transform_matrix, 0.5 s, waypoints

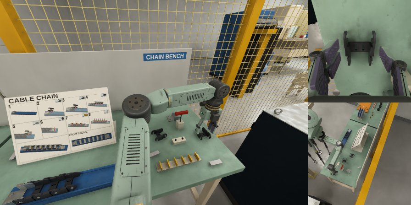R 568 -447 50, 0 0 -100, 16 99 0, 70. Base. Head -20 31. Camera 240 -31 502, 80 -29 -52, -34 -94 0
matrix: -0.988 0.157 -0.003 0.568 0.157 0.988 -0.001 -0.447 0.003 -0.001 -1.000 0.050; gripper: 0.070
base: 0.000 0.000 0.000
head: -0.350 0.548

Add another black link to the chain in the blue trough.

matrix: -0.988 0.157 -0.003 0.568 0.157 0.988 -0.001 -0.446 0.003 -0.001 -1.000 0.030; gripper: 0.045
